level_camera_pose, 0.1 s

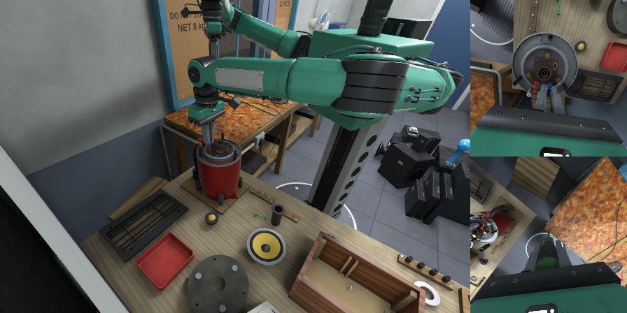R -77 200 876, 0 100 0, -22 0 97, 29. L -72 373 576, 0 100 0, -60 0 -80, 8. Base. Camera 602, 2 61 79, 100 -4 0
R481550469500600500478500597029 L482593394500600500440500420008 B500500500

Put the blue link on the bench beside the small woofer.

R481550469500600500478500597000 L482591394500600500440500420000
